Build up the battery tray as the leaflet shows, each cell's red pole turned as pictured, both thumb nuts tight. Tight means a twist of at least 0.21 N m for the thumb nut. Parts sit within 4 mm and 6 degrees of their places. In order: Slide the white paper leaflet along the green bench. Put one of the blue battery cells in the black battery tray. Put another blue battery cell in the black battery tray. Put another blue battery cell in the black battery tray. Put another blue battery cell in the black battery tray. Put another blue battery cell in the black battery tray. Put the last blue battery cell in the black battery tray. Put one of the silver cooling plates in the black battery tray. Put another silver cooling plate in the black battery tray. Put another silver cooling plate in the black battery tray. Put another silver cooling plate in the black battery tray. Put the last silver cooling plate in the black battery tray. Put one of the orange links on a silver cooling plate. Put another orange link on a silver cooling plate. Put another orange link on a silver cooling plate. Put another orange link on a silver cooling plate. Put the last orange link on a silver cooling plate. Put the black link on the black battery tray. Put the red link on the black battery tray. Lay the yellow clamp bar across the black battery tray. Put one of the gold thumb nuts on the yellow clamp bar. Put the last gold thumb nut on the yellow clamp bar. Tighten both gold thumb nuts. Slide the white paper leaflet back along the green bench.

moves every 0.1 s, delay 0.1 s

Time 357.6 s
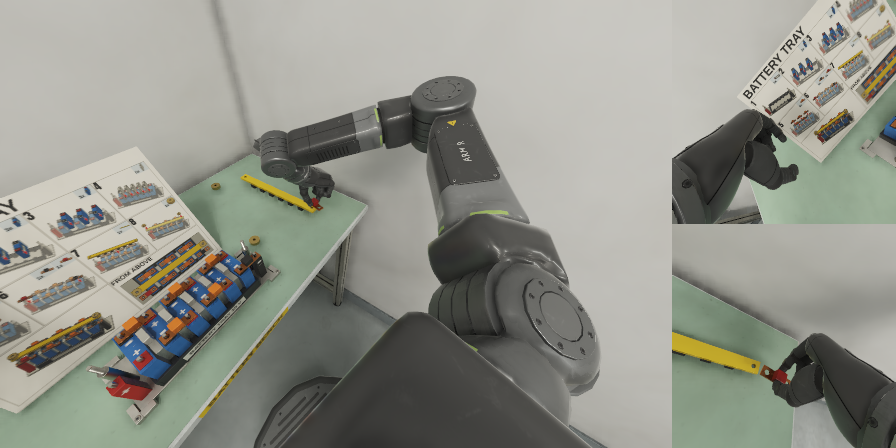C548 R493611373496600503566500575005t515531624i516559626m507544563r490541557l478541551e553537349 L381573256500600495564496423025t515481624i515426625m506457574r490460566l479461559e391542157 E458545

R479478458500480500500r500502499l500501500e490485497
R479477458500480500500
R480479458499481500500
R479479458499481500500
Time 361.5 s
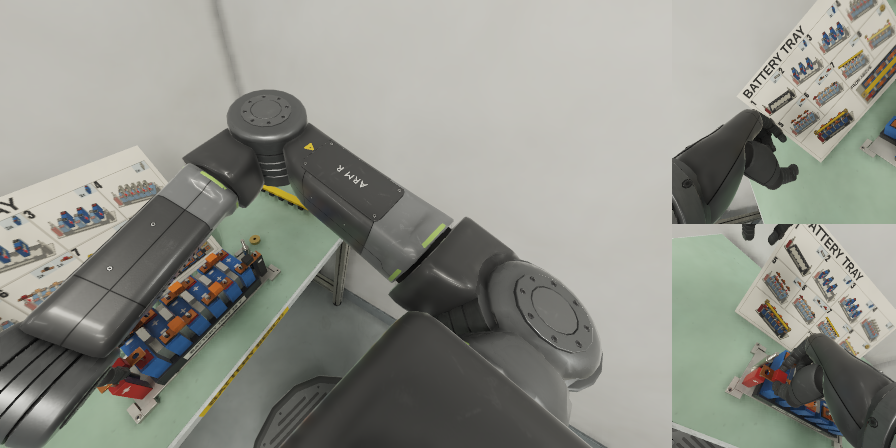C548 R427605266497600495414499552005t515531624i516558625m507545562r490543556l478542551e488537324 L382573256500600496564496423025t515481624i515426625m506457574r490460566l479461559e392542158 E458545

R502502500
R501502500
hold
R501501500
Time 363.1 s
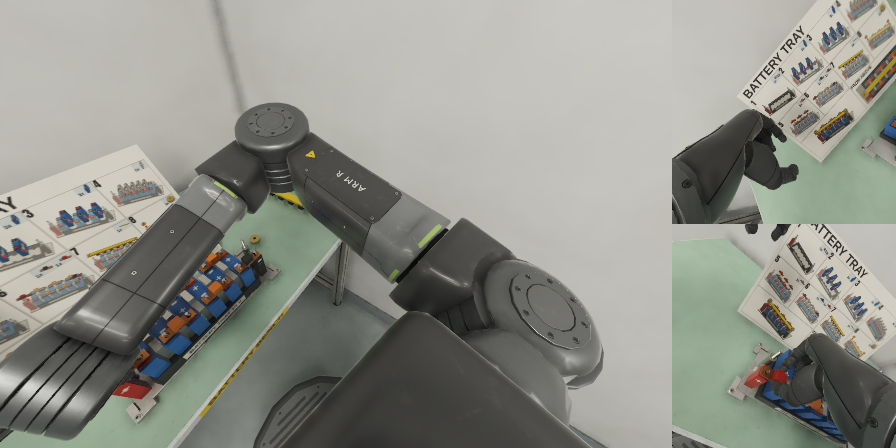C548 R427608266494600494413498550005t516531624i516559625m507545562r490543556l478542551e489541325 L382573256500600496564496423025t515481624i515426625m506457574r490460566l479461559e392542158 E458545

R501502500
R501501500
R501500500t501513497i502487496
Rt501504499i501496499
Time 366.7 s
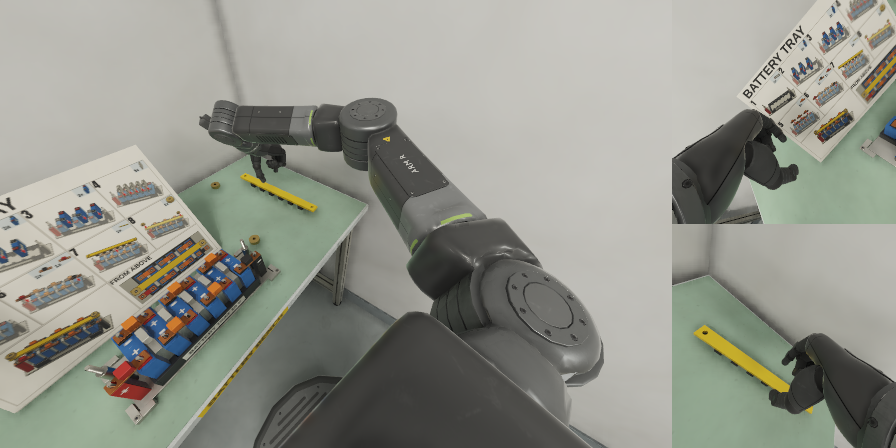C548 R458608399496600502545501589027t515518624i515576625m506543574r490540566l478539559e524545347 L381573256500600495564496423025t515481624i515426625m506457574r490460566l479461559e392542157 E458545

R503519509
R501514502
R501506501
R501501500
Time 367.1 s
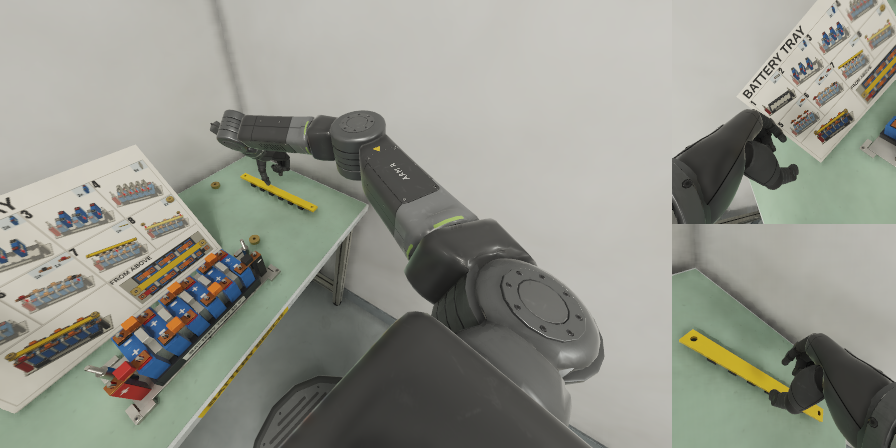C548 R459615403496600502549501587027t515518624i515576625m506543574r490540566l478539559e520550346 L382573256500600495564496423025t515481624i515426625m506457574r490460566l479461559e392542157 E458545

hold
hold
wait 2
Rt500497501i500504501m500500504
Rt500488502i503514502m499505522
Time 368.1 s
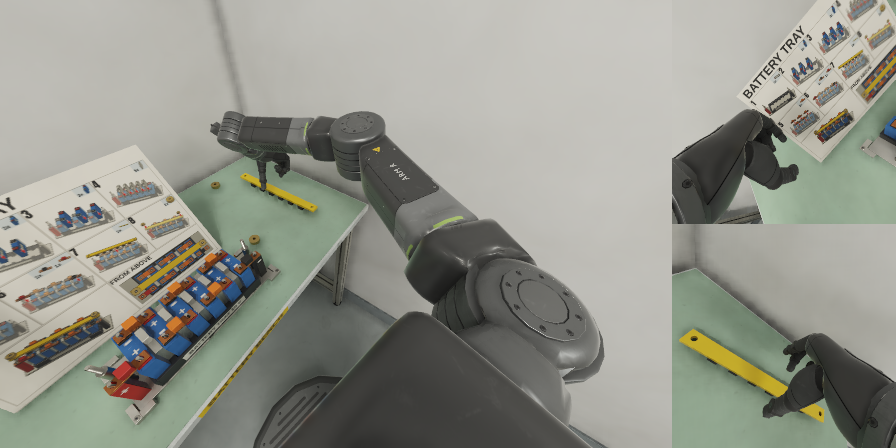C548 R459615403496600502549500587081t515494625i520600626m505579623r490540566l478539559e520550346 L382573256500600495564496423025t515481624i515426625m506457574r490460566l479461559e392542157 E458545

Rm501518500
hold
Rt500502501i501496501m501497500
R501501500t500508501i500489501m500490500
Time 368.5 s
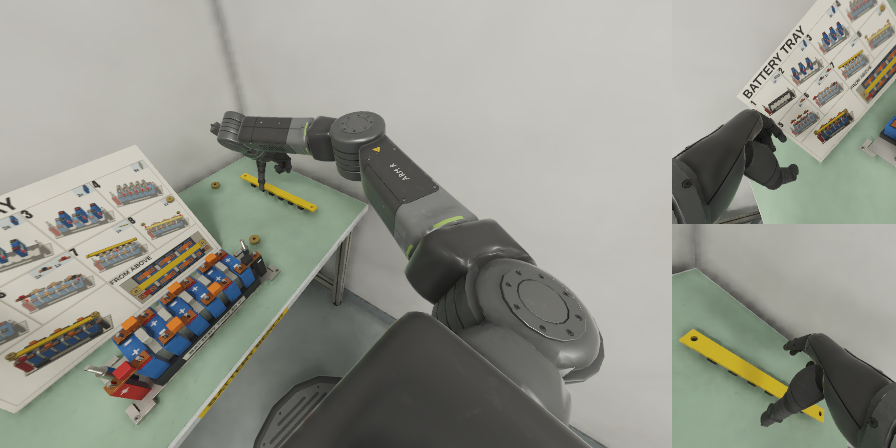C548 R459615403496600502549500587096t515488623i523606624m506606625r490540566l478539559e520550346 L382573256500600495564496423025t515481624i515426625m506457574r490460566l479461559e392542157 E458545

R501503500t500511501i500486501m500488500
R501503500t500513501i500488500m500488500
R501502499i500489500m500488500
R502503499t500505499i500489500m500488500
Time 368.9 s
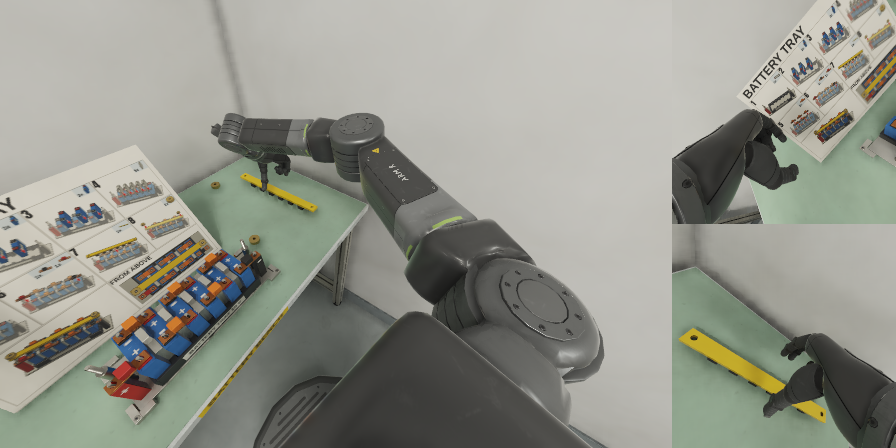C548 R459616403496600502549500587074t515501626i523590626m506592625r490540566l478539559e520551346 L382573256500600495564496423025t515481624i515426625m506457574r490460566l479461559e392542157 E458545

R502504499t500503498i500489500m500488500
R502503499t500508499i500496500m500495500
R501503499t500511500i500495500m500495500
R501503499t500506500i500499500m500499500
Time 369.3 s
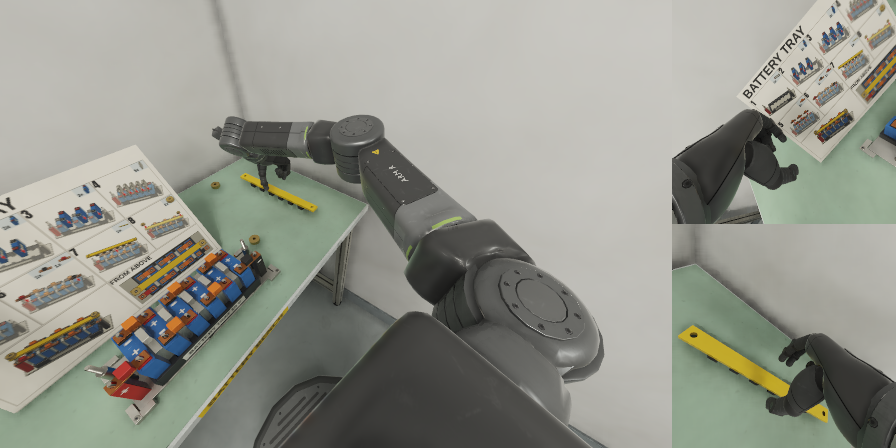C548 R459618403496600502549500587056t515508624i523579626m506580625r490540566l478539559e520552346 L382573256500600495564496423025t515481624i515426625m506457574r490460566l479461559e392542157 E458545

R501504499t500508500i500493499m500493499r500500499l501500499
R502511499t500501500i500499500m500498500r499500500l501500500
R502518498t500502500i500499500r499500500
R502519499t501516497i500494499m500494498r500500498l500500499
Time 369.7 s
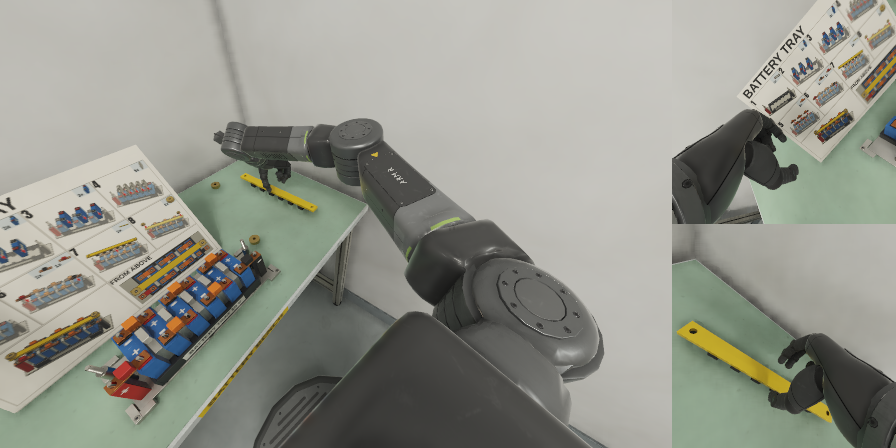C548 R460622403496600502549500587045t515515624i523575625m506575625r490540566l479539559e520553346 L382573256500600496564496423025t515481624i515426625m506457574r490460566l479461559e392542157 E458545

R501514500t500502500i500501500m500501500r501500500l500500501
R501508500
R501504499r500500501l500500501
hold
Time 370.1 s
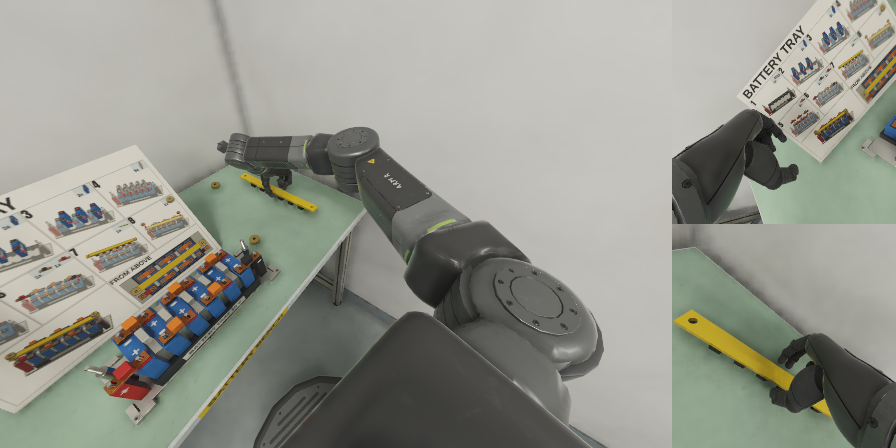C548 R460628402496600502549500587042t515519624i523576625m506576625r491540566l479539560e519557345 L382573256500600495564496423025t515481624i515426625m506457574r490460566l479461559e392542157 E458545

hold
Rt500504500i500497500m500497500
Rt500510500i500492500m500492500
Rt500513500i500488500m500488500
Rt500508500i500491500m500492500
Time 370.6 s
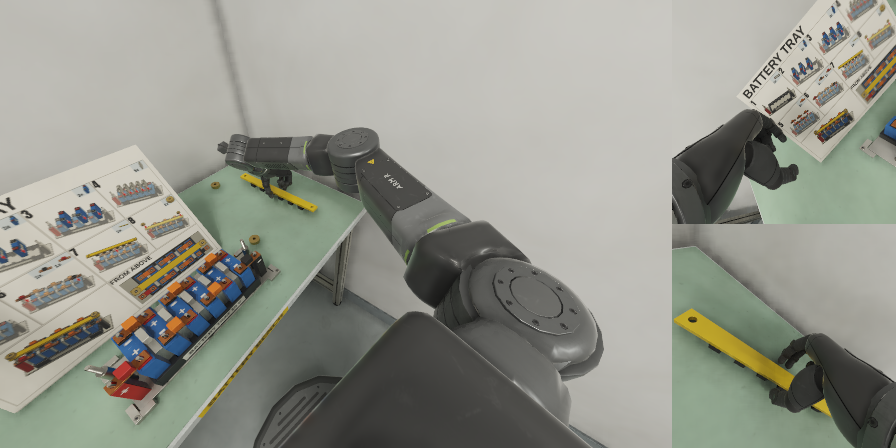C548 R460628402496600502549500587037t515521625i523573625m506573625r490540566l479539560e519557345 L382573256500600495564496423025t515481624i515426625m506457574r490460566l479461559e392542157 E458545

R501499500t501509498i500495499m500496499r500500499l500500499
Rt502522493i499491497m500491496r500500497l501500497
Rt504535485i498484494m499485493
Rt504535484i498482494m499483492r500500497l501501497
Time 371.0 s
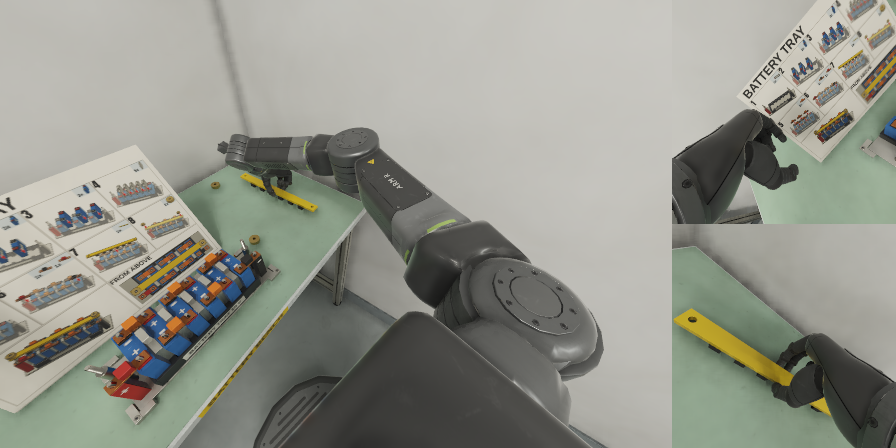C548 R460628402496600502549500587022t515529624i524566625m506566625r490540565l479539559e519557345 L382573256500600495564496423025t515481624i515426625m506457574r490460566l479461559e392542157 E458545

Rt504535484i497480493m499481492r500500497l501501497
hold
Rr500500497l500500498
Rt504534484i498482493m499483492r500501497l500500498
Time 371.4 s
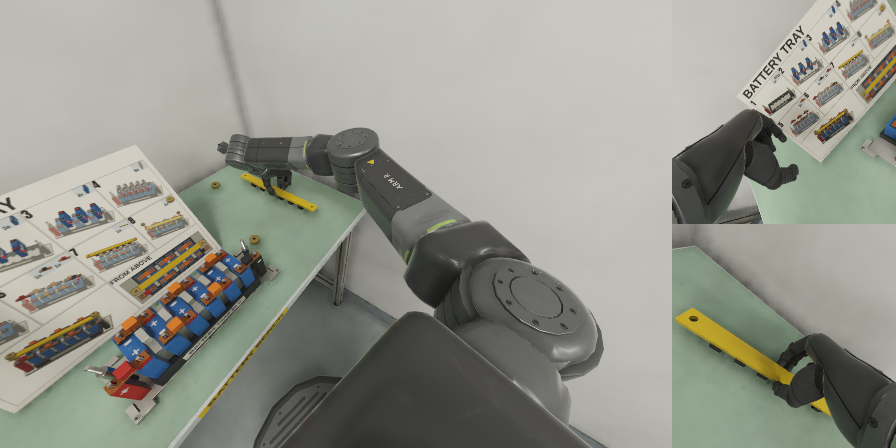C548 R460628402496600502549500587020t515531624i523565625m506565625r490540561l479540555e519557345 L382573256500600495564496423025t515481624i515426625m506457574r490460566l479461559e392542157 E458545

Rt503532486i498483494m499484493l500500498
Rt503529488i499484495m500486494r500501498l500501498
R501497500t503528488i499485495
R501493500t503528489r499501498l500501499e499494500
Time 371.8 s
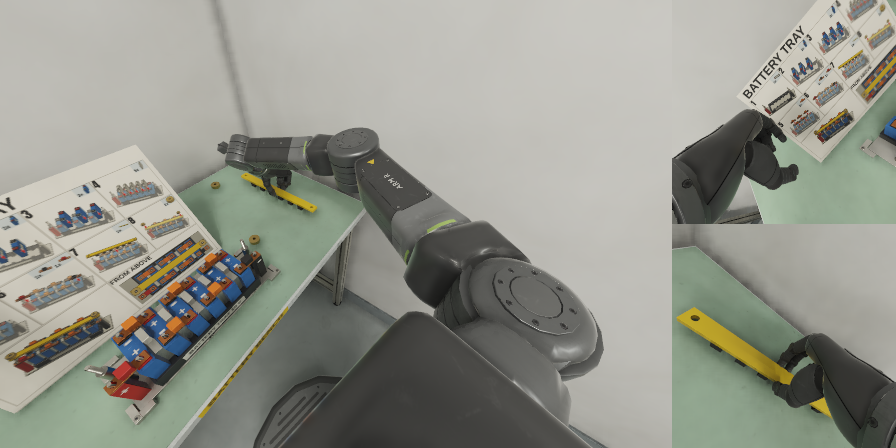C548 R460628402496600502549500587020t515530624i523565625m506565625r490541558l479540553e519557345 L382573256500600495564496423025t515481624i515426625m506457574r490460566l479461559e392542157 E458545

R500483497501499500500t502527490i498486496m499487495l500501499e504488501
R500473492501497500500t502526490r500501499e509483504
R501462482500492500500t502525490i498487496r500502499e519477507
R504458474499488500500t502524491m499488495e527475508
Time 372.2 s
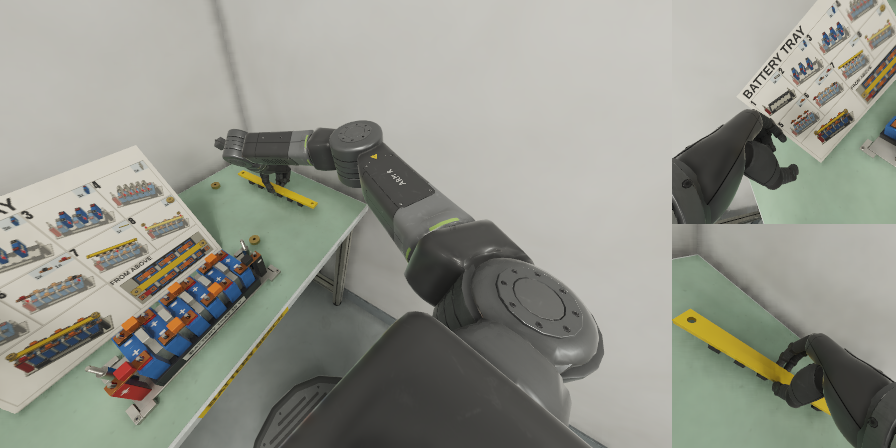C548 R459622401496600503547500588020t515530624i524565625m506565625r490542556l478541551e521553346 L382573256500600495564496423025t515481624i515426625m506457574r490460566l479461559e392542157 E458545

R504456467499485500500e531473506
R505459463500483500500
R504461460500482500500t503525491m500487495
R502464459499481500500
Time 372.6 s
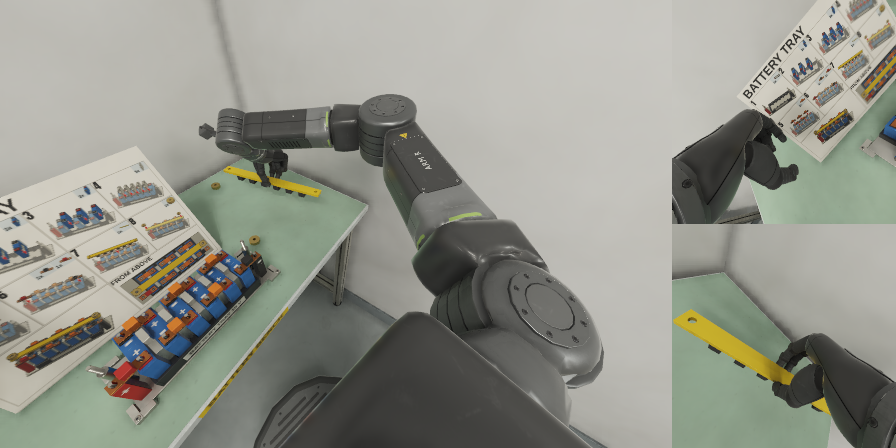C548 R460606388495600502529499596020t515530624i524565625m506566625r490543556l478542551e533543349 L381573256500600495564496423025t515481624i515426625m506457574r490460566l479461559e392542157 E458545

R500468457499480500500
R498473456499480500500
R495479456499480499500e508488499
R493483455499480499500e504489498
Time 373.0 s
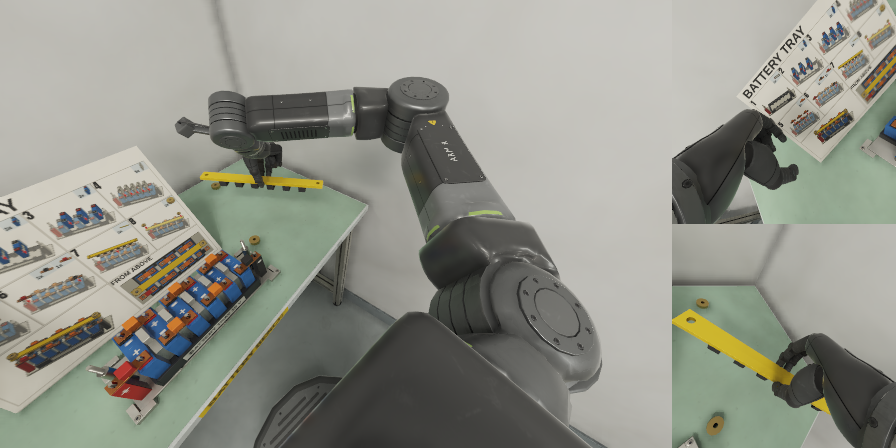C548 R460593370495600501501500600020t515530624i524565625m507565625r490543556l478542551e542537349 L381573256500600495564496423025t515481624i515426625m506457574r490460566l479461559e392542157 E458545

R491488454500481500500e498492498
R489491453500481500500e495492498
R487495453499481500500
R485497453499480500500
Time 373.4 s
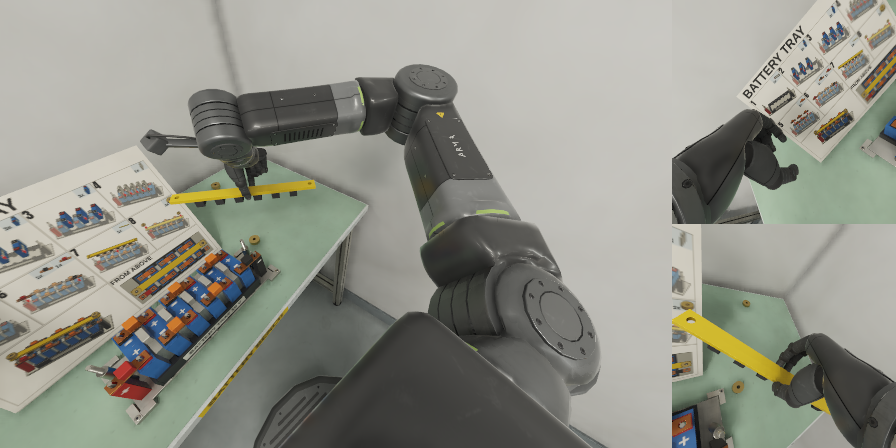C548 R456588350496600499473499596020t515530624i524565625m507565625r490543556l478542551e542533348 L381573256500600495564496423025t515481624i515426625m506457574r490460566l479461559e392542157 E458545

R484502453500480500500
R483504453500481500500
R481505452499481501500e476499495
R481505453499481501500e475498494
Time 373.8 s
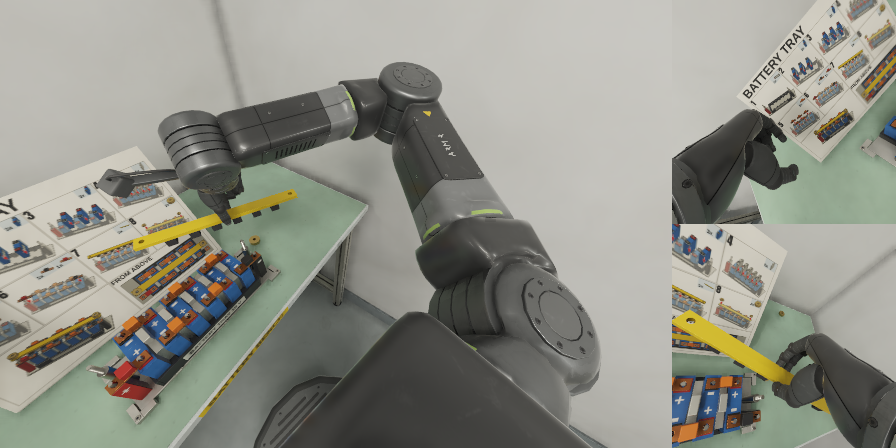C548 R449588329497600498447500585020t515530624i524565625m507565625r490543556l478542551e534532347 L381574256500600495564496423025t515481624i515426625m506457574r490460566l479461559e391542157 E458545

R481506453500480500500e473498493
R483505455500481500500
R484507457499482500500
R485510461499484501500
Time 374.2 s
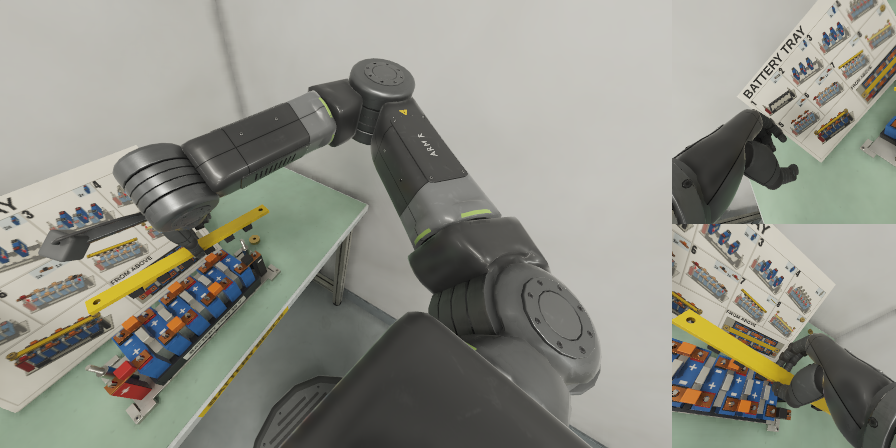C548 R442591309497600497426500567020t515530624i524565625m507565625r490543556l478542551e523531345 L381573256500600496564496423025t515481624i515426625m506457574r490460566l479461559e392542157 E458545

R490513473500488501500
R495515484500493500500
R499511493
R501505498
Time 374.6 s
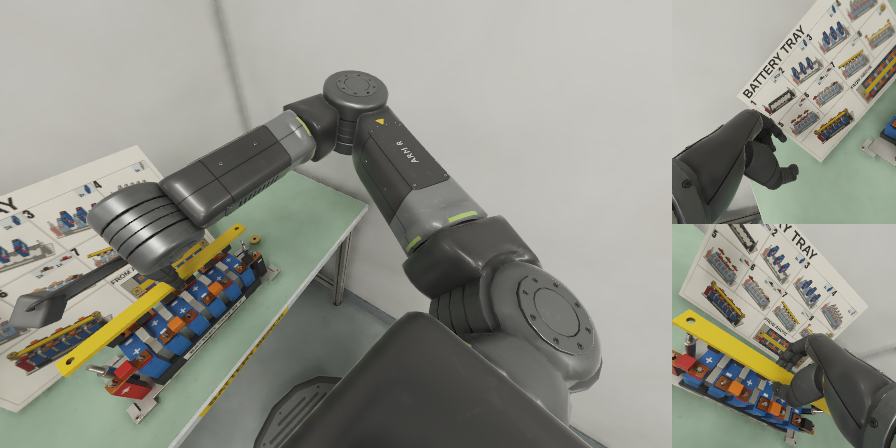C548 R437597297498600497415500552020t515530624i524565625m507565625r490543556l478542551e515535342 L382573256500600495564496423025t515481624i515426625m506457574r490460566l479461559e392542158 E458545

hold
hold
hold
R501500503501500500500
R501503504502501499500
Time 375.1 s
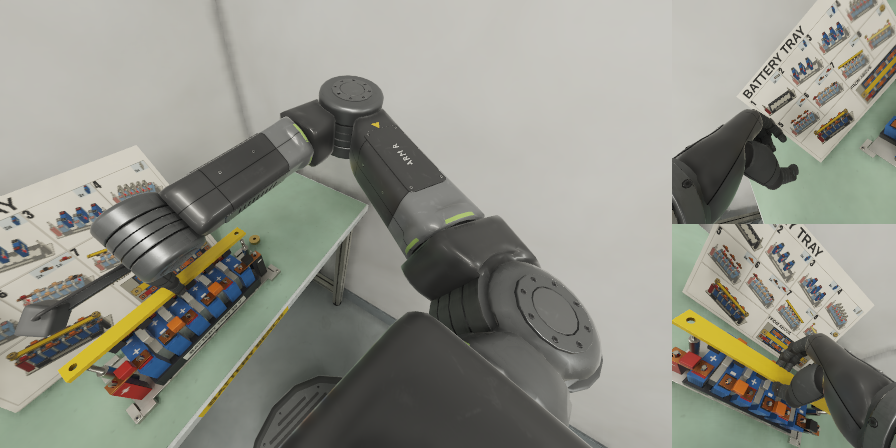C548 R437598296498600496415500552020t515530624i524565625m507565625r490543556l478542551e514536342 L382573256500600495564496423025t515481624i515426625m506457574r490460566l479461559e392542158 E458545

R501504504502501499500
R501504502502500499500
hold
R502501499501500499500
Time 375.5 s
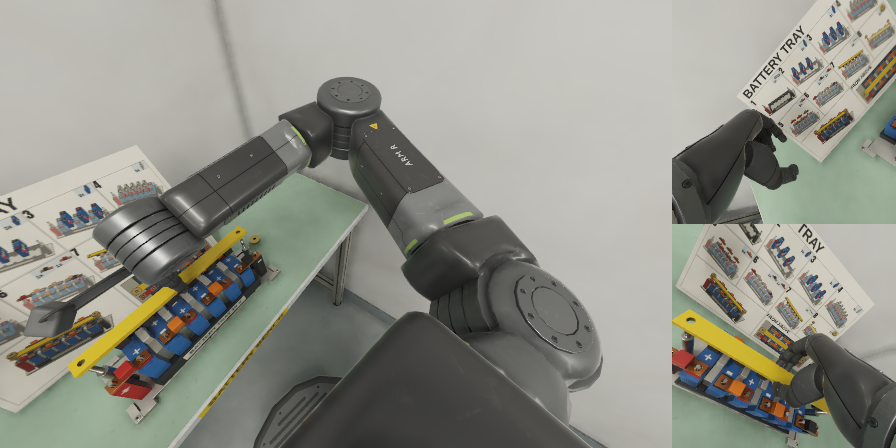C548 R437600298499600499415500553020t515530624i524565625m507565625r490543556l478542551e514537342 L381573256500600495564496423025t515481624i515426625m506457574r490460566l479461559e392542157 E458545

R504500499
R505500498e500495499
R505500498e500495499
R504500497e499498499
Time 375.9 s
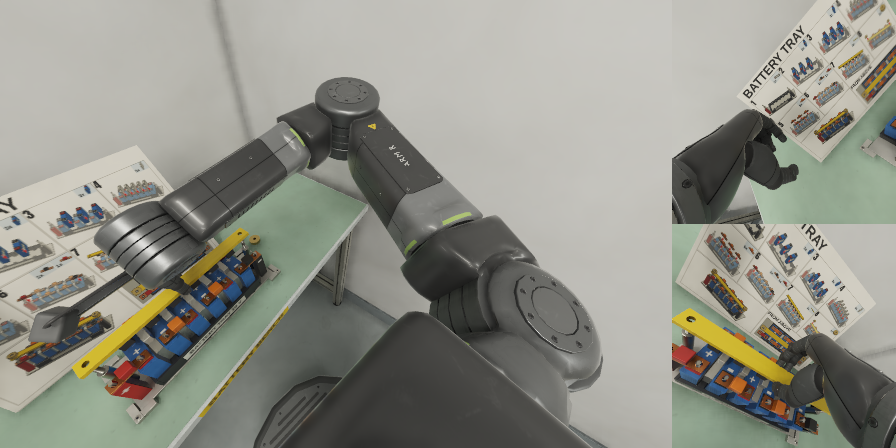C548 R438601297500600500415500553020t515530624i524565625m507565625r490543556l478542551e513536342 L381573256500600495564496423025t515481624i515426625m506457574r490460566l479461559e392542158 E458545

R502501498501500500500t504525491e497501499
R498499500501500500500
R497500502
R498499502
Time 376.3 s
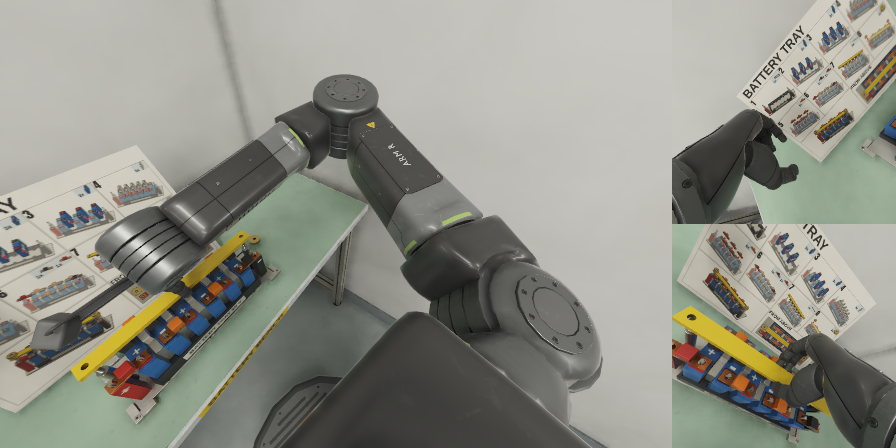C548 R438602297500600501415500553020t516530624i524565625m507565625r490543556l478542551e512536341 L382573256500600495564496423025t515481624i515426625m506457574r490460566l479461559e392542157 E458545

R500501501
R502502501499499501500
R502502501
R502502501498499501500
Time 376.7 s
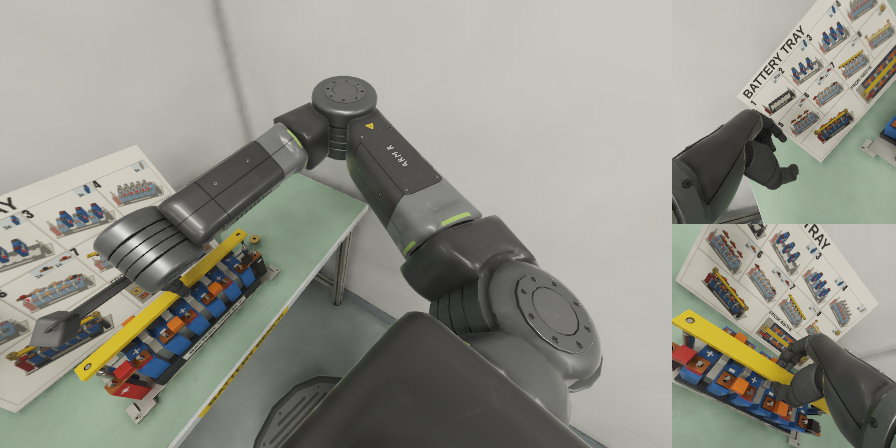C548 R437602297500600500415500552020t516530624i524565625m507565625r490543556l478542551e513537341 L382573256500600496564496423025t515481624i515426625m506457574r490460566l479461559e392542158 E458545

R502501500498500501500
R502500500498501501500
R503500499
R504500499499502501500
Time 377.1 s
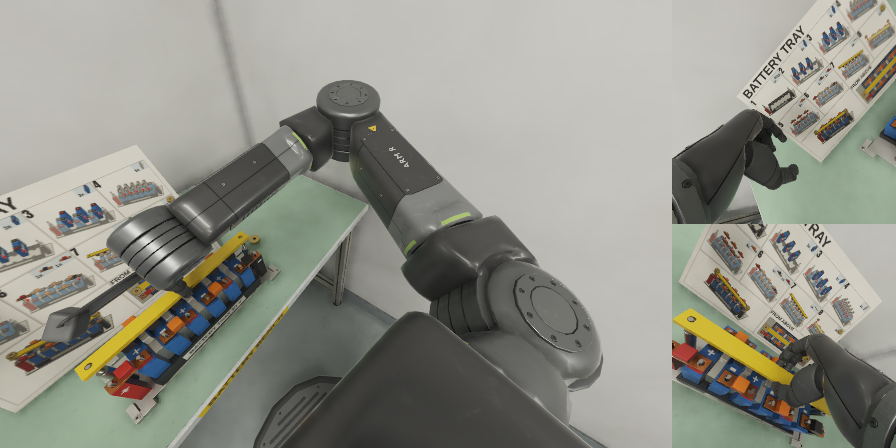C548 R438603297499600498415500552020t516530624i524565625m507565625r490543556l478542551e514538342 L382573256500600495564496423025t515481624i515426625m506457574r490460566l479461559e392542157 E458545

R504500499
R503500499499501501500
R502500500
R501501500499499501500
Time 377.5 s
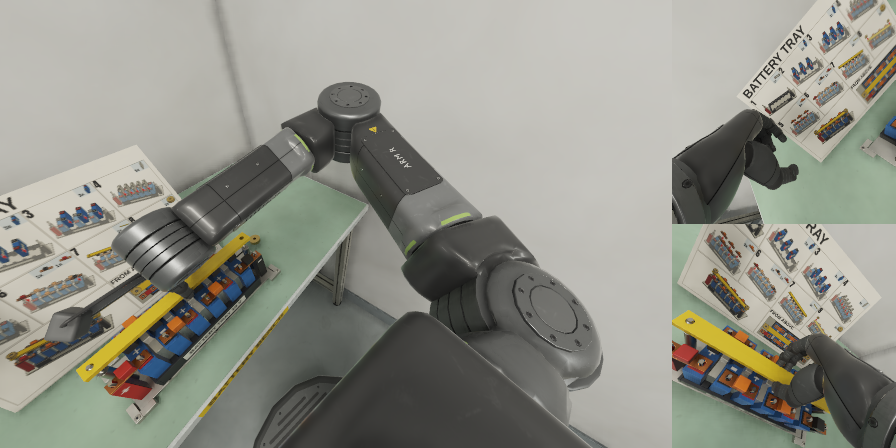C548 R438604297498600497416500553020t516530624i524565625m507565625r490543556l478542551e515539343 L382573256500600495564496423025t515481624i515426625m506457574r490460566l479461559e392542157 E458545

hold
R501500501
R501500501499500500500
R501501500
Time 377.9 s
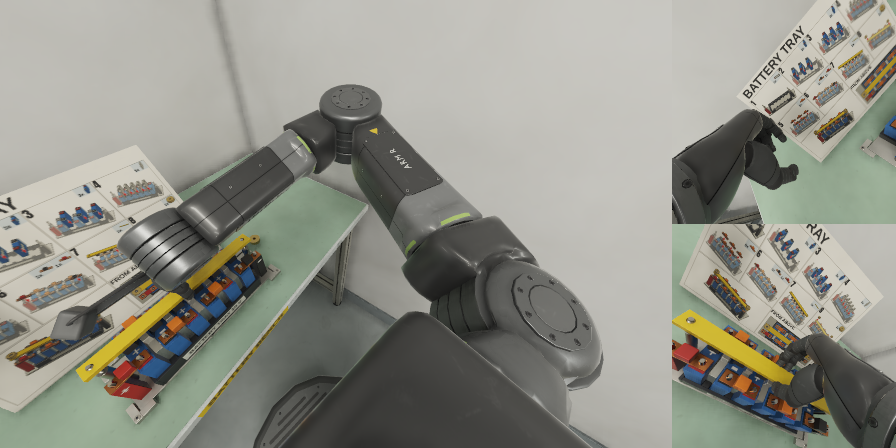C548 R438605297497600496415500553020t516530624i524565625m507565625r490543556l478542551e515539343 L382573256500600495564496423025t515481624i515426625m506457574r490460566l479461559e392542157 E458545

hold
hold
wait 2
R501501500
R501504500
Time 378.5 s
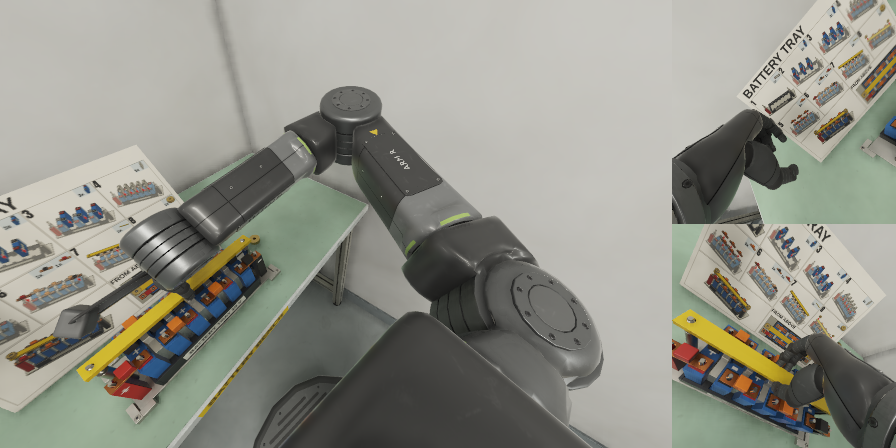C548 R438605297497600495415500553020t516530624i524565625m507565625r490543556l478542551e515540343 L382573256500600495564496423025t515481624i515426625m506457574r490460566l479461559e392542157 E458545

R501505499
R501504499
R501502500
R502502500t502519494i498490497m499491496
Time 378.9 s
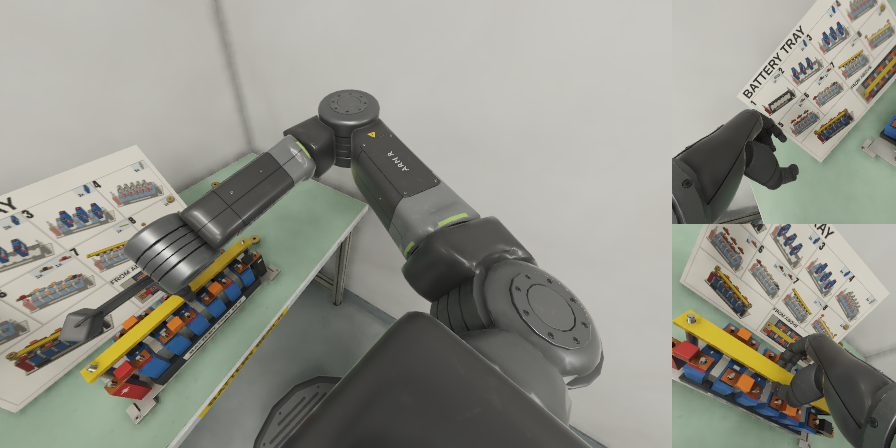C548 R438607297497600495415500553020t516530624i524565625m507565625r490543556l478542551e515541343 L382573256500600495564496423025t515481624i515426625m506457574r490460566l479461559e392542157 E458545

R503501500t501507498i499497499m500497499
R503500500t500499500i500501500m500501500
R503499499i500501500m500501500
R504499499t500498500i500502500m500502500
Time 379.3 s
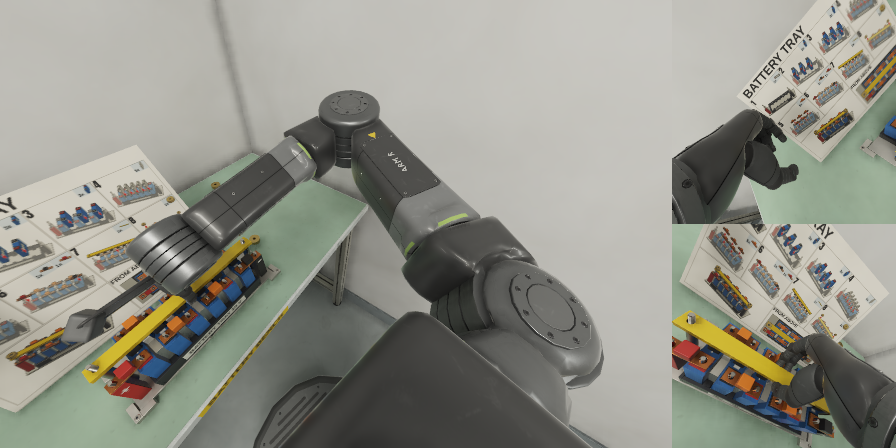C548 R438607297497600495415500553022t516529624i524566625m507566625r490543556l478542551e515541343 L382573256500600496564496423025t515481624i515426625m506457574r490460566l479461559e392542158 E458545

R504497499t500498500i500502500m500502500
R504494500t500494500i500504500m500504500r500499501l500499501
R504485503i500503500m499503500r500499502l500499504
R507475509500499500500t499497500i499503500r500498506l500499503 L503499502t500504500i500496500
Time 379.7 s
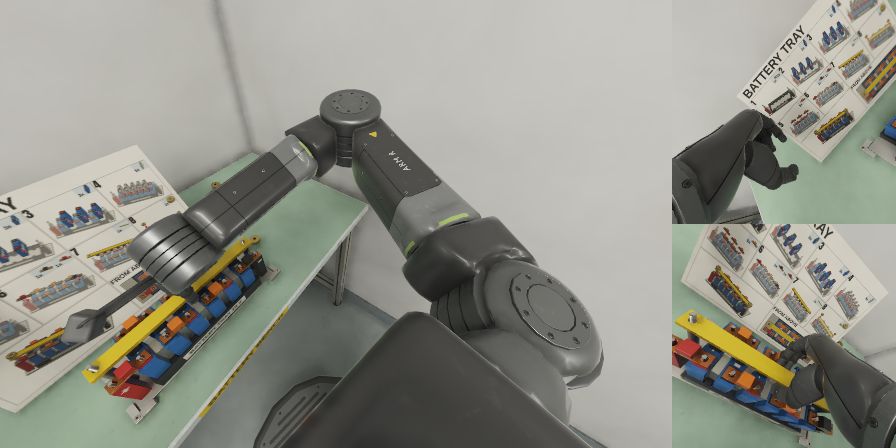C548 R439606296497600495415500553029t516526624i524570626m507571626r490543556l478541551e515541343 L382573256500600495564496423025t515481624i515426625m506457574r490460566l479461559e392542157 E458545

R514474524500497500500i499500500m499500500r500499504l501498505e531486509 L510501510
R521480538500495500500m500499500r500497504l500500503e549490514 L519504521
R526485547500495500500i500498500r500499505l500501503e557494513 L527507533500499501500
R527488548500495500500l500500502 L532509539
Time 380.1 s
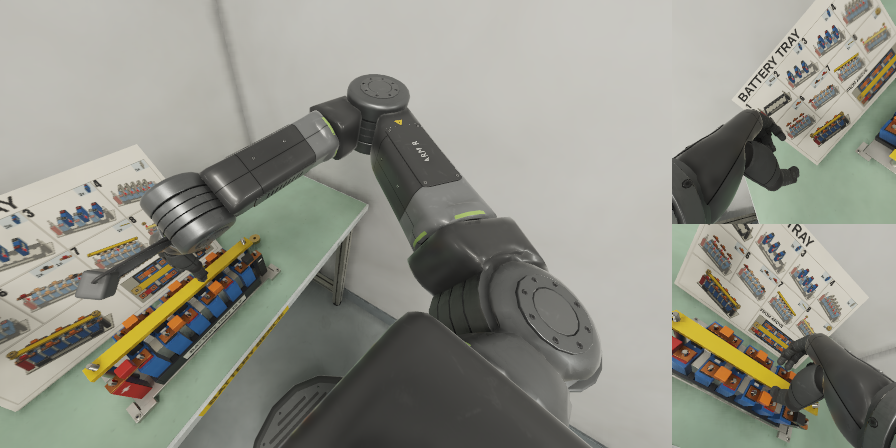C548 R444597306498600495413500549034t515523624i523572626m506572625r490541561l478539556e528536347 L385574261500600496564496423030t515484624i515422625m506457574r490460566l479461559e390540162 E458545

R526490547500494500500r500501503l501500501 L535511542500499500500
R525490546500494500500l501500501 L535511543e490488554
R524489546501494500500r500500501l501500501 L534510544500498500500e494486559
R524489547501494500500 L533508543e498490559
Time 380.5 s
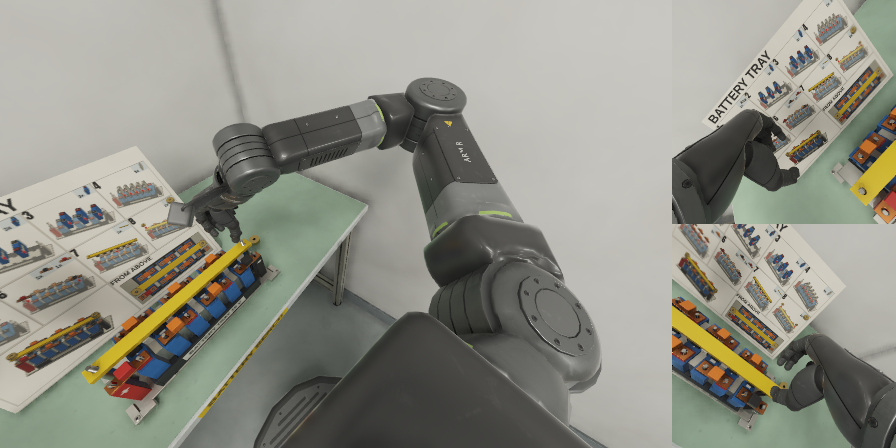C548 R455593325498600495409501542033t515523624i524571626m506571625r490540565l479540558e551537349 L398579277500600495565496424030t515484624i515422625m506457574r490460566l479461559e385535182 E458545

R526489548500494501500l500499501 L533508542501499500500e503493559
R527489548500495500500 L533509541501499500500e507495558
R528490548501495500500 L534509541e511496558
R526490547501494500500 L534508541500499500500
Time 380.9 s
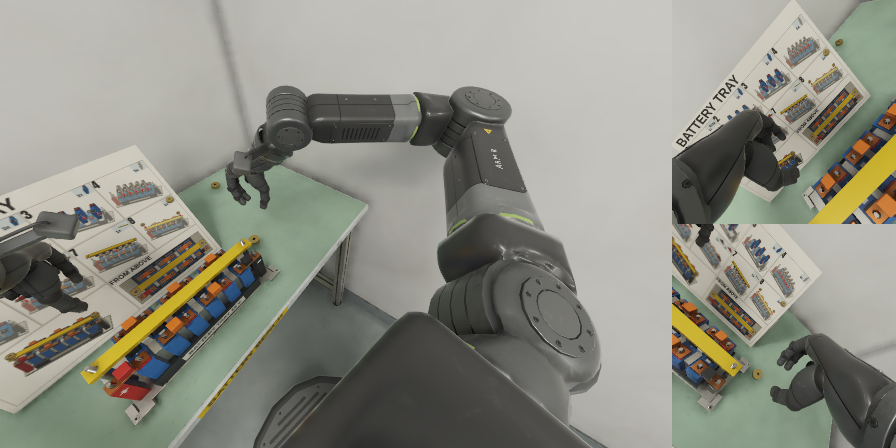C548 R465589345498600495406500534033t515523624i524571626m506571625r490540566l479539559e567539347 L412583295500600495566496425030t515484624i515422625m506457574r490460566l479461559e385531206 E458545

R526490548500494500500 L534508541500498500500
R525490547500494500500 L533509542
R523489544501495500500 L532510542501499500500e525503550
R520489539501495500500 L531509542501499500500
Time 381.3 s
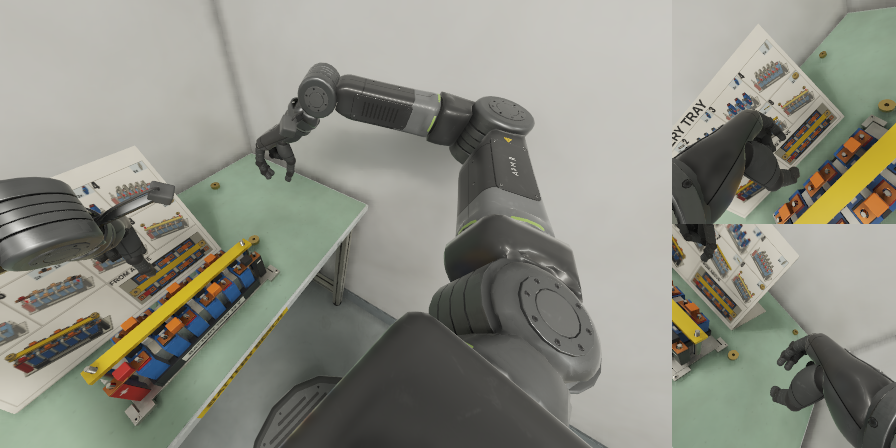C548 R476585365498600495404500526033t515523624i524571626m506571625r490540566l479539560e576542344 L426587313500600495568496427030t515484624i515422625m506457574r490460566l479461559e393532230 E458545

R516490530501496500500 L532509541501499500500
R511494520501497499500 L532510539501499500500
R505495510 L531510538501499500500e535509539
L530511537501499500500e536512536
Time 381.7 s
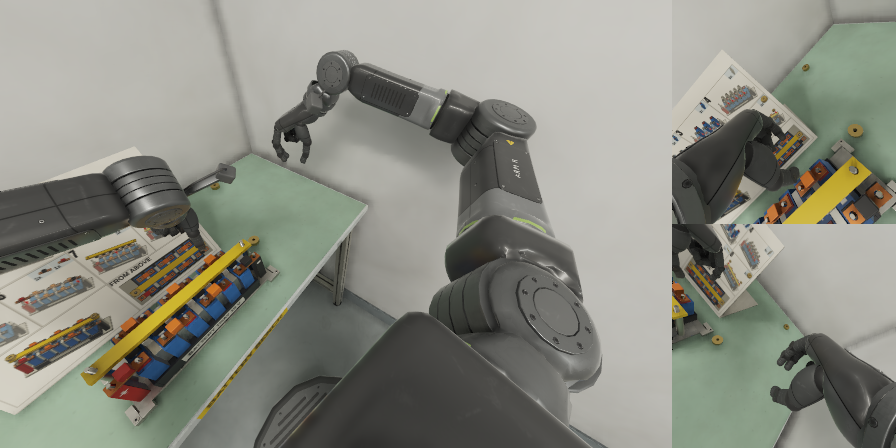C548 R484582379499600495402500521033t515523624i524571626m506571625r490540566l479539560e576543344 L439592331500600495569496428030t515484624i515422625m506457574r490460566l479461559e405535249 E458545

Re500497500 L529514535501499500500e534525532
R500499498500500500500 L527517531501499500500e531541528
L522520525e528543521
L516524518e524540515
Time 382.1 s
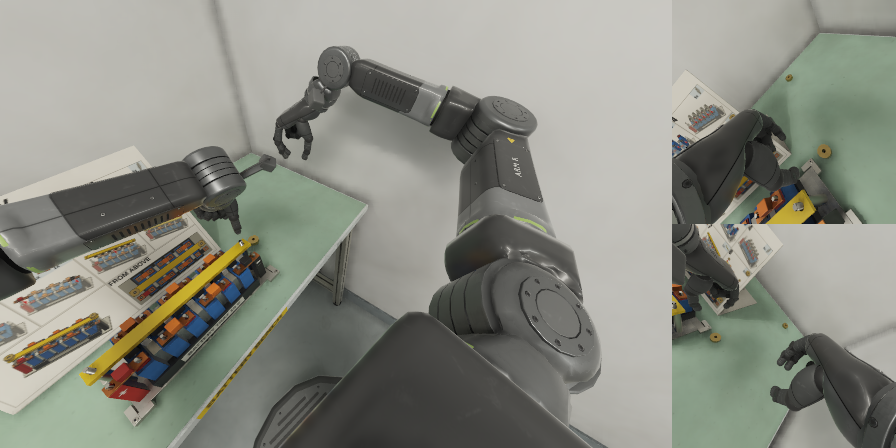C548 R484581380499600495402500520033t515523624i524571626m506571625r490540566l479539560e576542344 L452598346500600495570496429030t515484624i515422625m506457574r490460566l479461559e419545262 E458545

L509523511e517533508
L504522503
L501513500501499500500
L501505499
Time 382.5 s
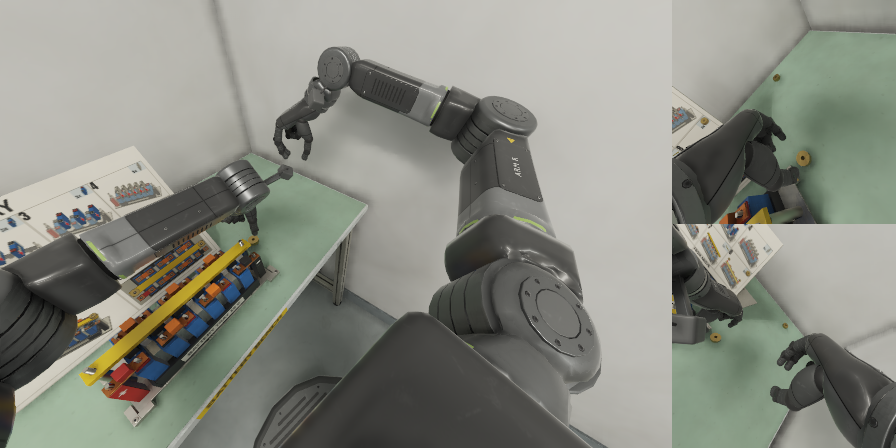C548 R484582380499600495402500520033t515523624i524571626m506571625r490540566l479539560e575542344 L456608352500600495570496429030t515484624i515422625m506457574r490460566l479461559e426558266 E458545

hold
L500499498
hold
hold
hold
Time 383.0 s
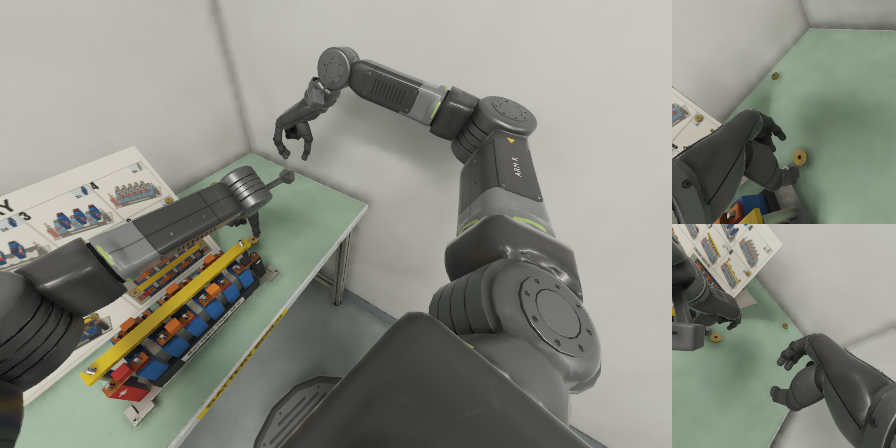C548 R484582380499600495402500520033t515523624i524571626m506571625r490540566l479539560e576542344 L457610352500600495571496430030t515484624i515422625m506457574r490460566l479461559e426559266 E458545

hold
R499498498
R499498497 L499498498
R499498497
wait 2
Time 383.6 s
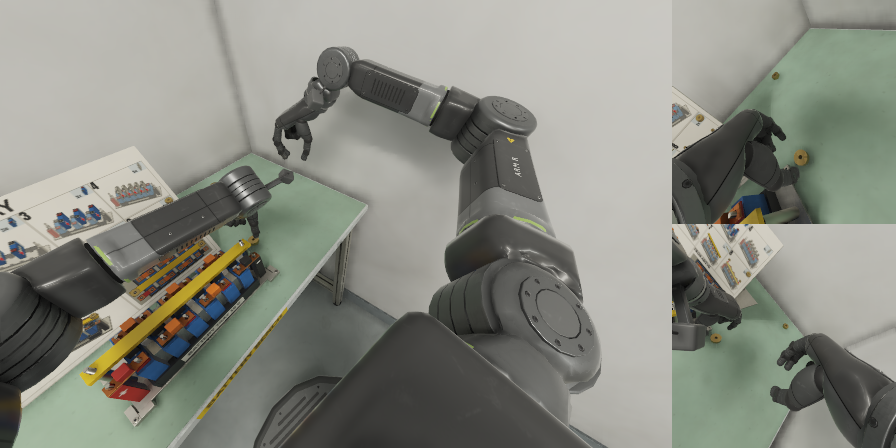C548 R484582379499600495402500520033t515523624i524571626m506571625r490540566l479539560e575542344 L457609352500600495571496430030t515484624i515422625m506457574r490460566l479461559e426559266 E458545

Li500499501m500500501
Lt500505501i501493501m499500508
Lt500514502i504487502m499493528
Lt500522500i505478499m499467545
Lt500522498i506480498m501443541
Lm502445522
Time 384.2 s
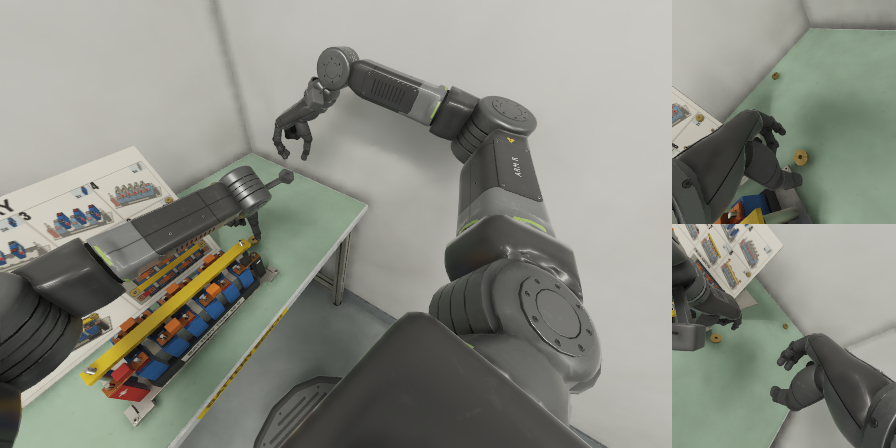C548 R484582379499600495402500520033t515523624i524571626m506571625r490540566l479539560e575542344 L457609352500600495571496430054t515498626i519407627m505450603r490460566l479461559e426559266 E458545

Li503495498m500469504
Lm500487500
hold
L500500498t500496501i501503500m500506500
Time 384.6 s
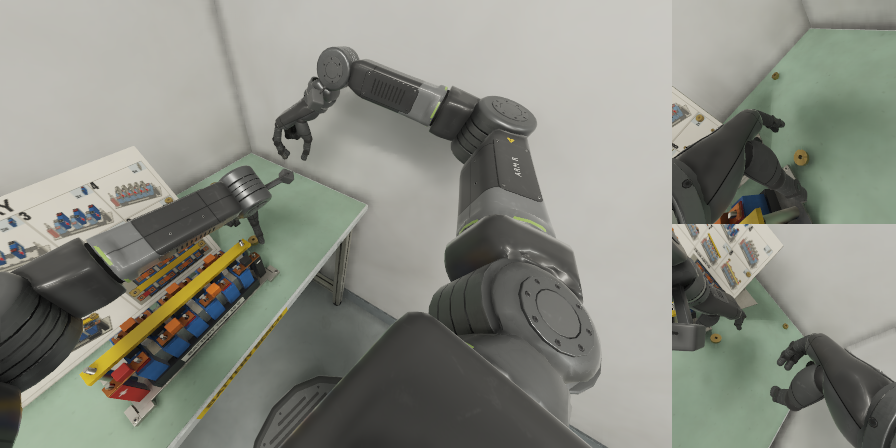C548 R484582379499600495402500520033t515523624i524571626m506571625r490540566l479539560e575542344 L457609352500600495571496430096t515512623i523397625m506396625r490460566l479461559e426559266 E458545

L500501499t500491501i501508500m500512500
L500502499t500487501i500508499m500511500
L500502499t500487500m500511500
L500503499t500489500i500507499m500512500
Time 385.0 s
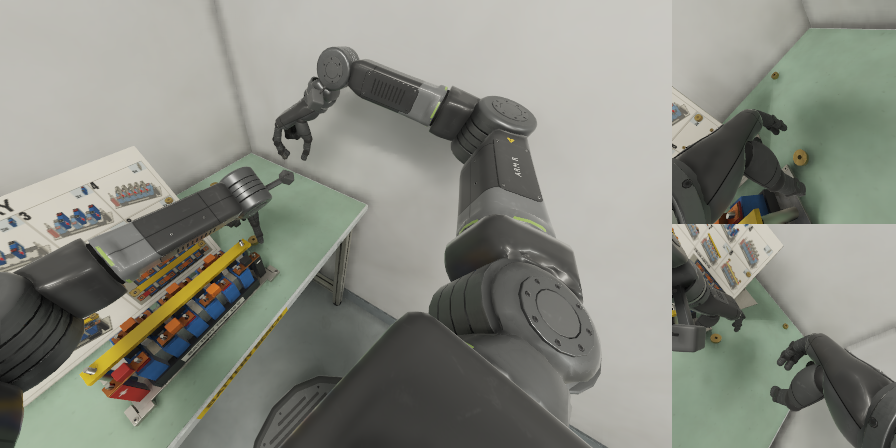C548 R484582379499600495402500520033t515523624i524571626m506571625r490540566l479539560e575542344 L457610352501600495571496430082t515503624i524407626m506405625r490460566l479461559e426560266 E458545

L500503499t500488500i500511500m500512500
L500502498t500494500i500513500m500510500
L499502498t500496500i500505500m500505500
L499502498t500497500i500504500m500503500
